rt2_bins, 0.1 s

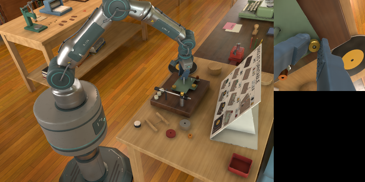R 564 298 71, -10 22 -97, -43 87 24, 18. Base. Camera 663 -803 876, -25 73 -63, 97 24 -10

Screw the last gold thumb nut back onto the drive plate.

0 130 128 128 127 127 83 218 128 128 128
